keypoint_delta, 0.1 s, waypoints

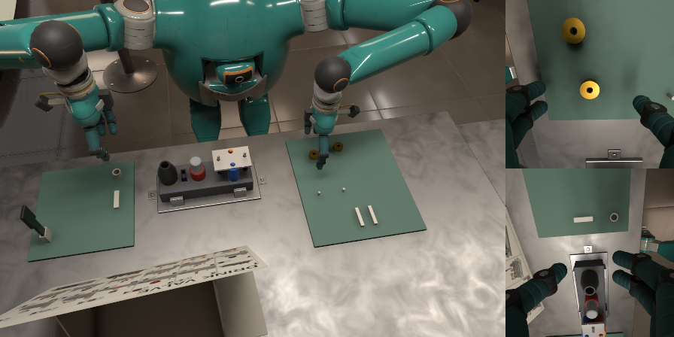R -292 616 493, 1 100 1, -14 -1 99, 48, tips 0 -33 146, 12 32 146, -12 32 147. L 163 770 605, 0 100 1, 9 1 -100, 92, tips 0 55 146, 12 -54 147, -12 -54 147. Base. Camera 821, 1 82 57, 100 -1 0

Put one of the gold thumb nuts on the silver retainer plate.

R500499500500500496501501505t500500500i500499500m500500500 L500502500500500495500501504i500500500m500500500 B500500500
